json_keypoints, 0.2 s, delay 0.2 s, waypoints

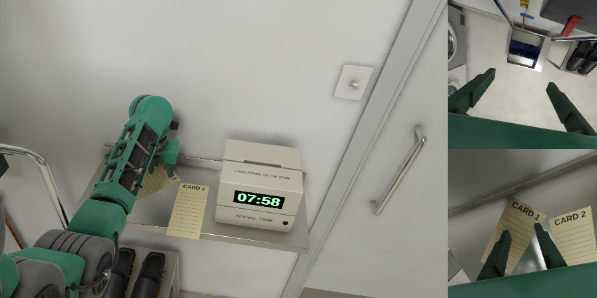R 564 -261 31, 17 -1 -99, -9 -100 0, 45. L 394 358 23, 0 0 -100, 0 -100 0, 104. Base. Camera -86 -457 735, 75 3 -67, 11 -99 8
{"right": {"points": [543.3, -259.3, 148.9, 566.7, -228.4, 30.7, 561.0, -293.7, 30.7]}, "left": {"points": [393.6, 358.4, 142.9, 393.6, 296.4, 22.9, 393.6, 420.4, 22.9]}, "base": [0.0, 0.0, 0.000]}

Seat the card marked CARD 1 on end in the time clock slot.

{"right": {"points": [553.8, -263.1, 133.9, 577.1, -232.3, 15.7, 571.5, -297.5, 15.7]}, "base": [0.0, -0.5, 0.000]}
